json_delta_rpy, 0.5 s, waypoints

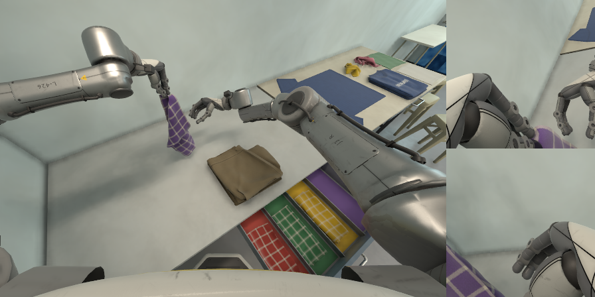R 725 130 1032, -52 69 -50, 80 60 0, 36, tips 14 24 134, 24 76 136, 7 77 135, -11 78 131. L 670 213 1204, 12 -8 -99, -97 20 -13, 0, tips 17 -40 135, 25 -54 136, 6 -53 136, -11 -52 131. Base. Head 0 52. Camera 133 2 1552, 62 0 -79, 0 -100 0

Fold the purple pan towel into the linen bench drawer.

{"right": {"position": {"x": -5.0, "y": 3.1, "z": 0.4}, "rotation": {"roll": 0.0, "pitch": 0.6, "yaw": 0.1}, "thumb": {"thumb_x": 0.0, "thumb_y": -0.2, "thumb_z": 0.0}, "middle": {"middle_x": 0.0, "middle_y": -0.2, "middle_z": 0.0}}, "left": {"position": {"x": 0.2, "y": 0.1, "z": 0.0}, "thumb": {"thumb_x": 2.0, "thumb_y": -21.9, "thumb_z": -8.0}, "index": {"index_x": -3.3, "index_y": 12.4, "index_z": -5.1}, "middle": {"middle_x": -0.4, "middle_y": 6.7, "middle_z": -3.5}, "ring": {"ring_x": 0.0, "ring_y": -0.7, "ring_z": 0.0}}}
